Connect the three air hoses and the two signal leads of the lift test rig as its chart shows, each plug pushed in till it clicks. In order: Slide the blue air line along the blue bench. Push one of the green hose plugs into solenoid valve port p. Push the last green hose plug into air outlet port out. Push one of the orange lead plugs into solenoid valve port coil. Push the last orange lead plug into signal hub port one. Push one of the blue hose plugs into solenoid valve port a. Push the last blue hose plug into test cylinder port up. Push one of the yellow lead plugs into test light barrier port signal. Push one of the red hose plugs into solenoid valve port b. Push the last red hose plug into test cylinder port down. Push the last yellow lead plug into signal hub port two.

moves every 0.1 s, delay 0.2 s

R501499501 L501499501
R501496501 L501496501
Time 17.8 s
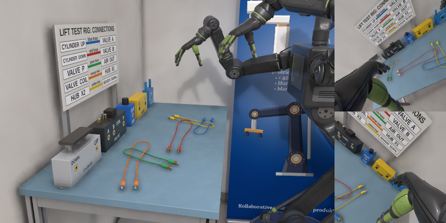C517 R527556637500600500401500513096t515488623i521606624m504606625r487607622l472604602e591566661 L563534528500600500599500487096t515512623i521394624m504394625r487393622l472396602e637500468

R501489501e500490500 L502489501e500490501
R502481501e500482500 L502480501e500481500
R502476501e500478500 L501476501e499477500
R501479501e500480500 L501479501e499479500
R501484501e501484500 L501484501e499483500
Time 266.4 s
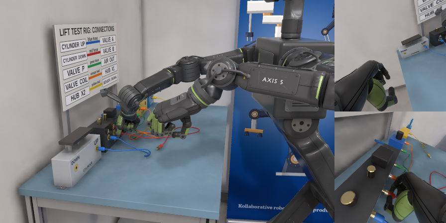C517 R451614539467594499519508598001t519535606i518557608m506545563r490544556l478542551e521551560 L498574429487597521599514499011t517472606i517434608m507456574r490460566l479461560e594535380

R494498503
R492499504
R491499504
R490499504
R491499504
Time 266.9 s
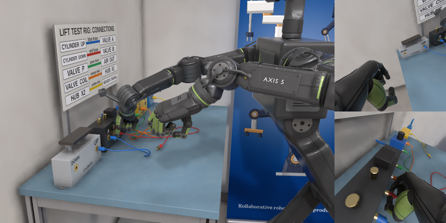C517 R450614540467595499519508598000t517536605i518558608m506545563r490544556l478542551e522551557 L498573429487597521599514499011t517472606i517434608m507456574r490460566l479461560e594535380

hold
hold
R497499503
R500499502
R502499502
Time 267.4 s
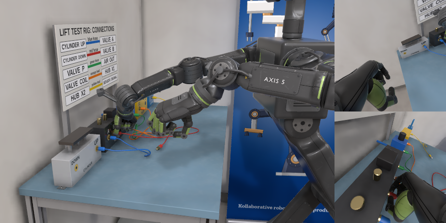C517 R448614540467594499520508598000t515536605i518558608m506545563r490544556l478542551e522551555 L498573429487597521599514499011t517472606i517434608m507456574r490460566l479461560e594535380

R503499501
hold
R502499501
hold
Rt502517490i503483489r500500499
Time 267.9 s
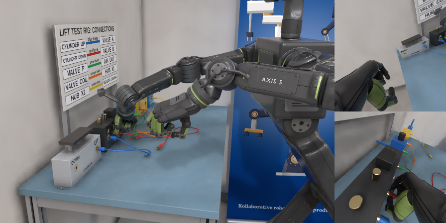C517 R449614540467594499519508598000t517536605i519557608m506545563r490544556l478542551e521551557 L497574429487597521599514499011t517472606i517434608m507456574r490460566l479461560e594535380

Rt502512493i503487492m500501499l500500499
Rt501508496i501491495
Rt501504498i501496498
Rt501500500i501500500m500499501r500500501l500500501
Rt500498501i500502500
Rt500496501i500504500
Rt500493500i499507499m500499504r500499502l501498502
Rt500492500i499507499m500499506r500498506l500499503
Rt500497500i499504500m500500506r500499504l501498505
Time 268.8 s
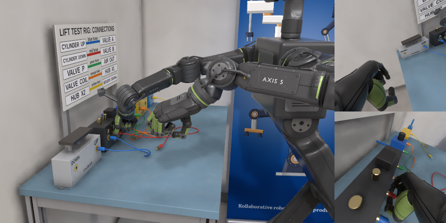C517 R449614540467594499519508598006t517532606i518561608m506545563r490543557l478542551e521551558 L498574429487597521599514499011t517472606i517434608m507456574r490460566l479461560e594535380

Rm500500506r500497504l500499503
Ri500499500m500500505r500498504l500500502
Ri500499500m500500504l500500502
R503493501
R506485501r500500502
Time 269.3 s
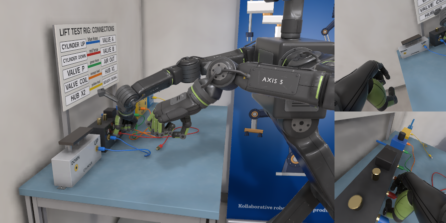C517 R449614540467594499519508598012t517528606i517566608m506544572r490540563l478540556e521551558 L498574429487597521599514499011t517472606i517434608m507456574r490460566l479461560e594535380

R511477502499500500500m500500501r500501501l501500502
R515472502498500500500
R517472501
R516477500498500500500l500499501
R511486500
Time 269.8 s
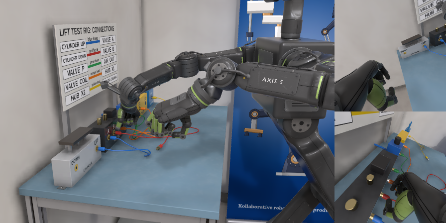C517 R453604540467594497519510598012t517528606i517566608m506544574r490540566l479540559e520544568 L498574430487597521599514499011t517472606i517434608m507456574r490460566l479461560e594535380

R505493501
hold
hold
R505500501500496500500t501501500i500499500
R510501501500493501500t500502499i500498499
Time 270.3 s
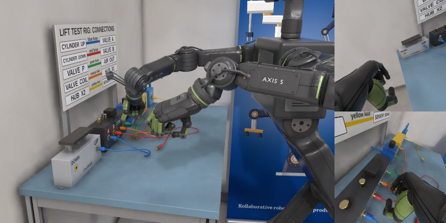C517 R457599540467594496519511598012t517528606i517566608m506544574r490540566l478539560e520542571 L498574429487597521599514499011t517472606i517434608m507456574r490460566l479461560e594535380

R515501502501489501500t501500500i500499500
R519502502502485501500t500503499i500497499m500500499l500500499
R522502502502482501500t500500501i500500501m499500500l501500500
R523502501501482501500
R523502501501482502500m500500501
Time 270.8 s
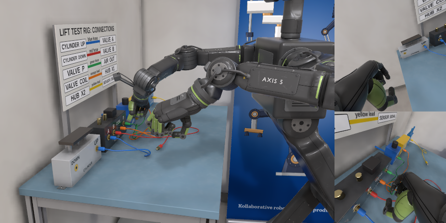C517 R462600540466594492503509600010t518529606i518564607m506544574r490540566l478539560e520541579 L498574430487597521599514499011t517472606i517434608m507456574r490460566l479461560e594535380

R523503502501482502500
R523503502501482502500
R522503502501482502500
R522502501501482502500
R523502501500482501500
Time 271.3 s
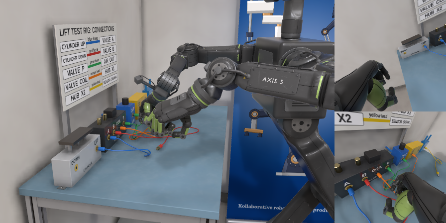C517 R474602540467593483469506595010t517529607i518564608m506544574r490541566l479539560e523540593 L498574429487597521599514499011t517472606i517434608m507456574r490460566l479461560e594535380

R523502502500482501500
R522502502500482502500
R522502501500482503500
R522503501500482502500
R520506500500483502500
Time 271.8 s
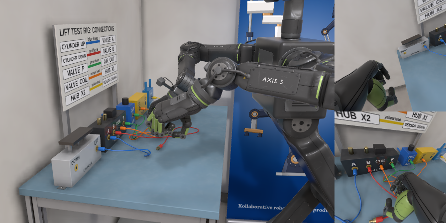C517 R486604539472592474439504579010t517529607i518565608m506544574r490541566l479539560e528539604 L498574429487597521599514499011t517472606i517434608m507456574r490460566l479461560e594535380

R515509498500484502500
R509516495499484502500
R504521493499485502500
R500522493499488501500
R498519493500491501500
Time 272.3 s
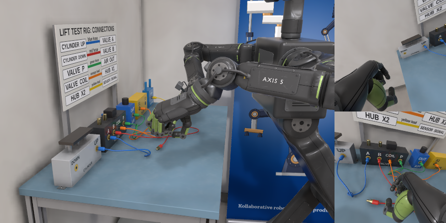C517 R495610537478591465416501554010t517529607i518565608m506544574r490541566l479539560e532542612 L498574429487597521599514499011t517472606i517434608m507456574r490460566l479461560e594535380

R499511496
hold
hold
hold
R498504495
R495509490499499500500
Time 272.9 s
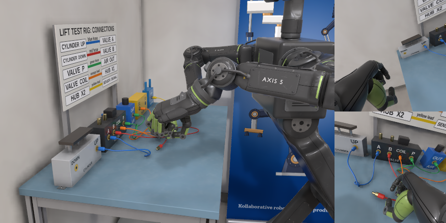C517 R495616534481591463411500545010t517529607i518565608m506544574r490541566l479539560e532545612 L498574429487597521599514499011t517472606i517434608m507456574r490460566l479461560e594535380

R494513487
R495515489500499500500
R498515493
R500514498
R501508500
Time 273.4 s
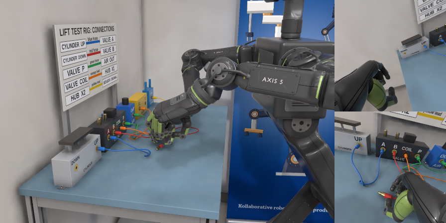C517 R492622529482591462410500544010t517529607i518565608m506544574r490541566l479539560e530548606 L497574429487597521599514499011t517472606i517434608m507456574r490460566l479461560e594535380

hold
hold
hold
Rt499505500i500495500
hold
R501504502
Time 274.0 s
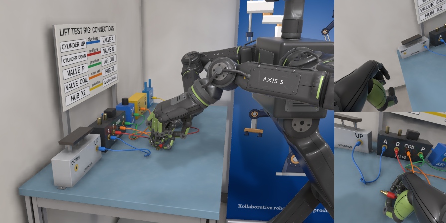C517 R491625528481591462410500544009t518530606i518564608m506544574r490541566l479539560e530551605 L498574429487597521599514499011t517472606i517434608m507456574r490460566l479461560e594535380

R501503502t500502501i501496501
Rt500498500i500499500
Rt500500499i500498499m500500498r500500499l500501499
R502498501t500503498i501497498m500500497r500500497l500500497
R502492501m500500497
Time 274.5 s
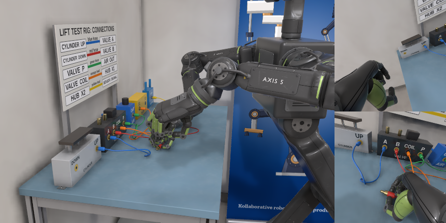C517 R491625529481591462410500544003t518533606i519559607m506544574r490541566l479539560e530551605 L498574429487597521599514499011t517472606i517434608m507456574r490460566l479461560e594535380

R501486501i501496499m500500497r500500497l501500497
R501483501t500501500i500498500m500500497r500500497l501501497
R501483501m500500497
R501486501m500500497r500501498l500501499
R501492501i500498499
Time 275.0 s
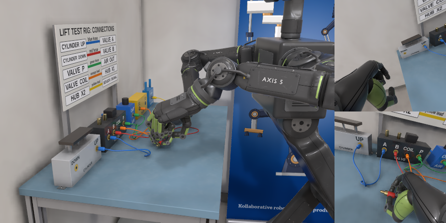C517 R491620529482591462410500544002t518534605i519559608m506544569r490540561l479540555e530547606 L498574429487597521599514499011t517472606i517434608m507456574r490460566l479461560e594535380

hold
hold
R501492500
R501484500
R501477501
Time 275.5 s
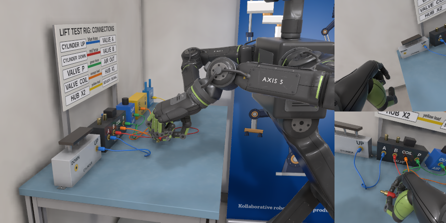C517 R491617529482591462410500544003t518534606i519559608m506544567r490541560l479540554e530546607 L498574429487597521599514499011t517472606i517434608m507456574r490460566l479461560e594535380

R501474501
R501477501
R501482501
R501490501
hold
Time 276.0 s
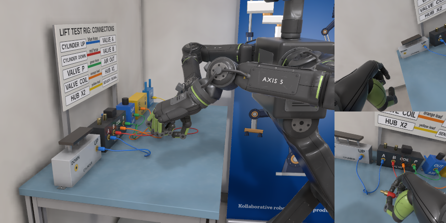C517 R491606528482591462410500544003t518534606i518559608m506544567r490541560l479540554e530540608 L498574429487597521599514499011t517472606i517434608m507456574r490460566l479461560e594535380

hold
hold
hold
B500502504
B502510517
B503521534
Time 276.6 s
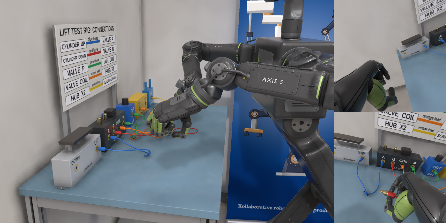C517 R491604528482591462410500543003t518534606i518559608m506544567r490541560l479540554e530538608 L498574429487597521599514499011t517472606i517434608m507456574r490460566l479461560e595535380

B504531550
B504538560
B504541565
B504539564
B504534556
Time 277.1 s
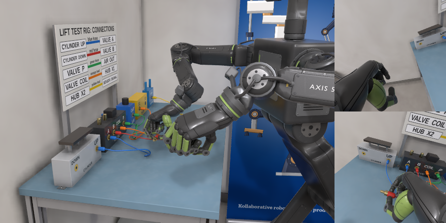C517 R489604495488591459404500528003t518534606i518559608m506544567r490541560l479540554e516538585 L511574398484597518598513515011t517472606i517434608m507456574r490460566l479461560e611535367

B503526542
B502516526
hold
hold
hold
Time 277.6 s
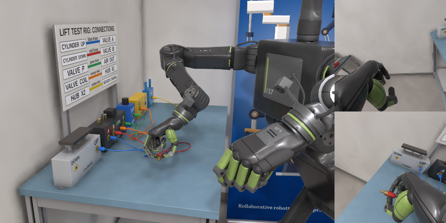C517 R493604462495591458401500513003t518534606i518559608m506544567r490541560l479540554e504538551 L530574370481597516594514530011t517472606i517434608m507456574r490460566l479461560e636535354

hold
hold
hold
hold
hold
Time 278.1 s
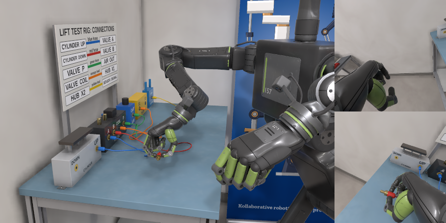C517 R492604463495591458401500513003t518534606i518559608m506544567r490541560l479540554e504538551 L529574371481597516594514530011t517472606i517434608m507456574r490460566l479461560e636535354

hold
hold
L501499501
hold
Rt500502499i500496498m500500501
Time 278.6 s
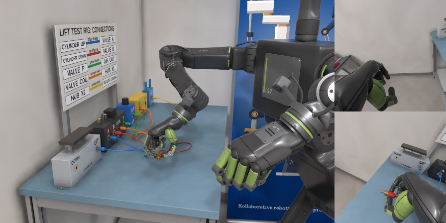C517 R492604463495591458401500513003t518534606i518559608m506544567r490541560l479540554e504538551 L529574371481597516594514530011t517472606i517434608m507456574r490460566l479461560e636535354

Rt500505498i501493496m500501500
R499499501500501500500t501508497i502491495m500501498r499501498l500501498
R497499501500504498500m500500497
R494499500499508496500t501509496i502491496m500500497r500501497
R490499500499512494500l500500498
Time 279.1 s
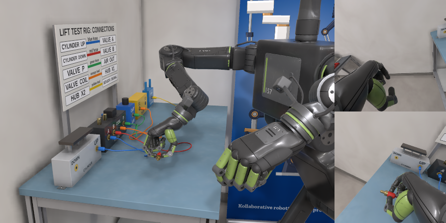C517 R492604463494591458401500514002t518534606i519558607m506545566r490542559l479541553e504538551 L529574371481597516594514530011t517472606i517434608m507456574r490460566l479461560e636535354

R487499500499515493500m500501498r500501498
R486499500499517493500
R486499499498517493500
R485499499497517493500
R485500500497517493500
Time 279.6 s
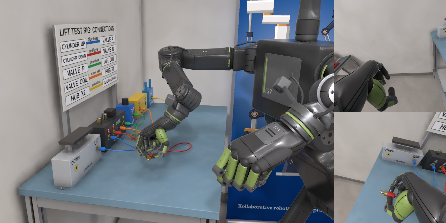C517 R484604462494590458410514542002t518534606i520558607m506545563r490543556l478541551e503539546 L529574371481597516594514530011t517472606i517434608m507456574r490460566l479461560e636535354

R486501500497517494500
R486502500496517494500
R486502500495517494500
R485502500495517494500
R486502500495516495500
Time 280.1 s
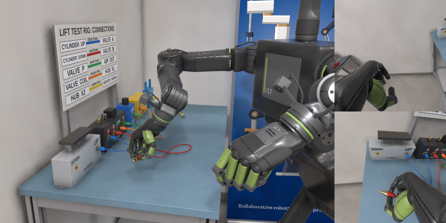C517 R477605461492588454428526564002t518534606i520558607m506545563r490543556l478541551e502542542 L529574371481597516594514530011t517472606i517434608m507456574r490460566l479461560e636535354

R487503500494517495500
R486503500494517495500
R486503500494517496500
R486502499493516496500
R486502500493517496500
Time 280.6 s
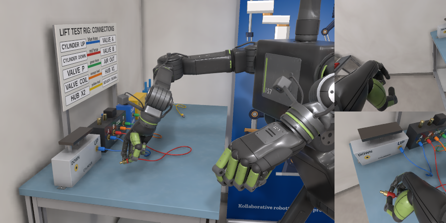C517 R469607460485585449454540579002t518534606i520558607m506545563r490543556l478541551e502545538 L529574371481597516594514530011t517472606i517434608m507456574r490460566l479461560e636535354

R485503500493517497500
R485503499493517498500
R486503499492517498500
R487503499492517498500
R486503499492517499500
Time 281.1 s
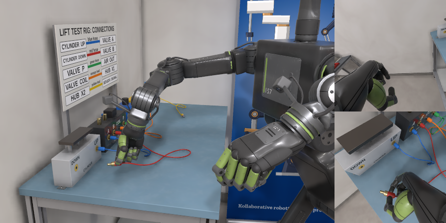C517 R459609459471578445486554583002t518534606i520558607m506545563r490543556l478541551e503550534 L529574371481597516594514530011t517472606i517434608m507456574r490460566l479461560e636535354

R486502499492516500500t502509496l500501500
R486503500492516500500
R483503501492516500500
R478504503493515501500
R475504504494513501500
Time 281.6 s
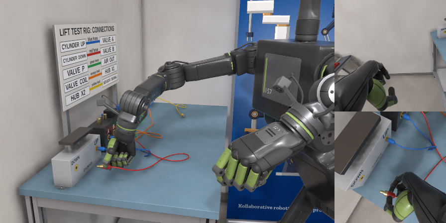C517 R450611458455570445511566575002t518534606i520558608m506545563r490543556l478542551e504553531 L529574371481597516594514530011t517472606i517434608m507456574r490460566l479461560e637535354

R476504505496509501500t502510495
R481503505497505501500
R490501504i501490495
Rt501509496i500491495
hold
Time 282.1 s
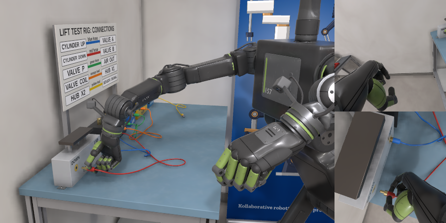C517 R439613460447566447521571568002t519535606i520558608m506545563r490543556l478542551e504554527 L529574371481597516594514530011t517472606i517434608m507456574r490460566l479461560e637535354

hold
hold
hold
R501498500
hold
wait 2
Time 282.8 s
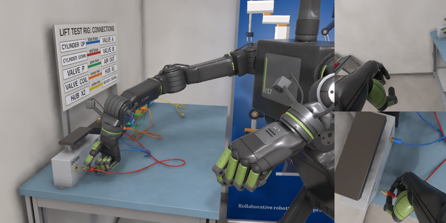C517 R439613460446566447521571568002t519535606i518558607m506545563r490543556l478542551e504554527 L529574371481597516594514530011t517472606i517434608m507456574r490460566l479461560e637535354

R500499502500499500500
R498499502500498501500
R496500503500498502500
R496500503501497501500
R497499503
R496498502500499501500
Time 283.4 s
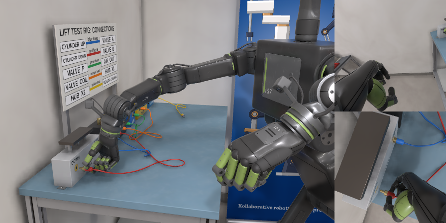C517 R437613460447566446517570569002t519535606i518558607m506545563r490543556l478542551e504554527 L529574371481597516594514530011t517472606i517434608m507456574r490460566l479461560e637535354

R496498502
R496499502
R496499502
R496499502
hold
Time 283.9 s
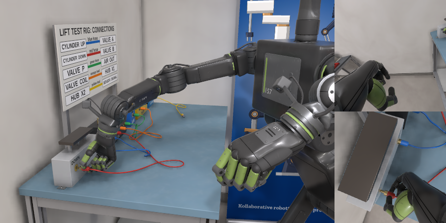C517 R435613461447565446516571569002t519535606i518558607m506545563r490543556l478542551e504554526 L529574371481597516594514530011t517472606i517434608m507456574r490460566l479461560e637535354

hold
Rt501511495i502490494
Rt501513494i502488493
Rt502516492i503485491
R498499502t502517490i504484489
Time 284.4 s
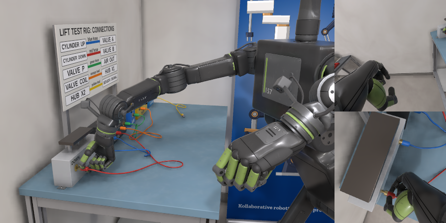C517 R434613461447565446516571569002t519535606i518558607m506545563r490543556l478542551e505554525 L529574371481597516594514530011t517472606i517434608m507456574r490460566l479461560e637535354

R495499503t503519489i504482488
R494498503
R494499503
R492499504
R491499504
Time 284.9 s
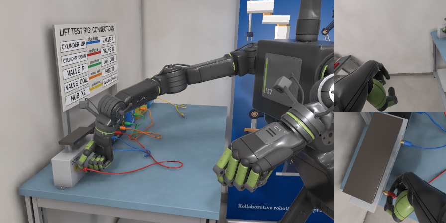C517 R433613461447565446516570569001t518535606i518558607m506545563r490543556l478542551e505554524 L529574371481597516594514530011t517472606i517434608m507456574r490460566l479461560e636535354

R490498504
R491499504
hold
hold
R495499503
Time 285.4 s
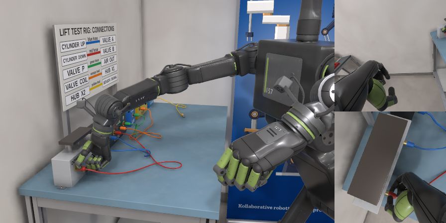C517 R431613461447565446516571569001t517536605i518558607m506545563r490543556l478542551e505554522 L530574371481597516594514530011t517472606i517434608m507456574r490460566l479461560e636535354

R498499503
R500499502
R502499502
hold
hold
hold
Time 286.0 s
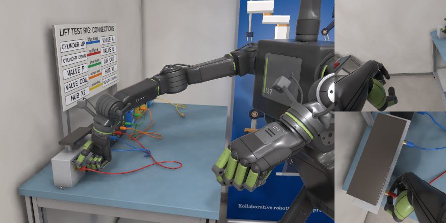C517 R432613461447565446516571569001t518535605i518558607m506545563r490543556l478542551e505554523 L529574371481597516594514530011t517472606i517434608m507456574r490460566l479461560e636535354

Rt502510495i502490495
Rt499500500i500499500
Rt500498500i500502500
R501499501t500496501i499504499
Rt500493501i499507499m500499503r500499502l500499501
Rt500493501i499507500m500499507r500498504l501498505
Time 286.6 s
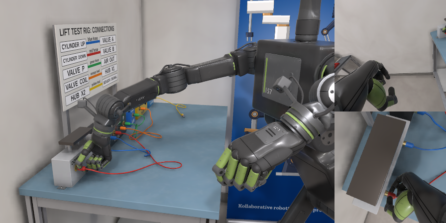C517 R432613462447565446516571569004t517534606i518559608m506545563r490543556l478542551e505554523 L529574371481597516594514530011t517472606i517434608m507456574r490460566l479461560e636535354

Rt500497500i499504501m500498507r500499503l500499503
Rm500499507r500499507l501498505
Rm500500505r500499505l501499504
Rt500501500r500499505
R503496504
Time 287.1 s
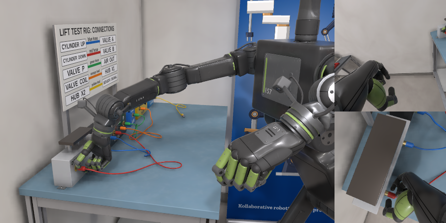C517 R432613462447565446516571569012t517527607i517566608m506543570r490541561l478540555e505554523 L529574371481597516594514530011t517472606i517434608m507456574r490460566l479461560e637535354

R508491508m500500501l500500501
R513485513501499500500r500500501l500500501
R519481517503500499500
R521480516504500499500
R520482513505500499500
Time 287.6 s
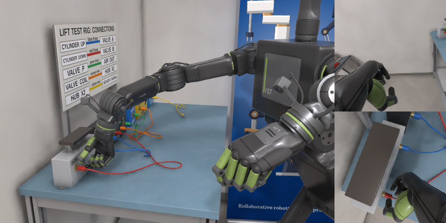C517 R436609465448566446516570570011t517528607i517566608m507543574r490540566l479539559e503552532 L529574371481597516594514530011t517472606i517434608m507456574r490460566l479461560e637535354

R514489508504500499500
R507495504502500499500
hold
hold
hold
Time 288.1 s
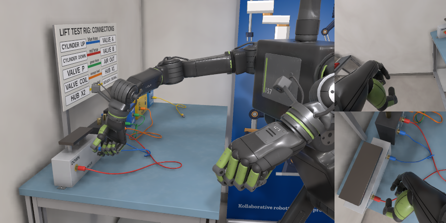C517 R443603470448570451517565574011t517528607i517566608m507543574r490540566l479539559e503549537 L529574371481597516594514530011t517472606i517434608m507456574r490460566l479461560e637535354

R502497504501497499500
R505495508502493499500
R507493513504489499500
R508492516505485499500
R508491518506483499500
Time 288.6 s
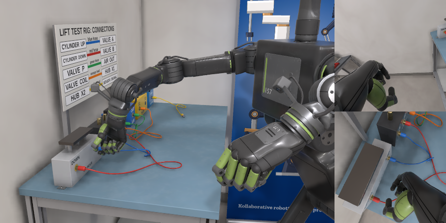C517 R444602472453572449513563577011t517528607i517566608m507543574r490540566l479539559e503548541 L529574371481597516594514530011t517472606i517434608m507456574r490460566l479461560e637535354

R509490519507483499500
R510490519507483499500
R510491519507483499500
R509490519506483499500
R510490519506483500500
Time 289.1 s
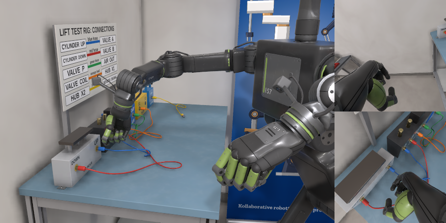C517 R449599480469578446491554584011t517528607i517566608m507543574r490540566l479539559e504544550 L529574371481597516594514530011t517472606i517434608m507456574r490460566l479461560e637535354

R510491519507483501500
R509491519507483501500
R509490518507483501500
R510490519506483502500
R510490519506483502500
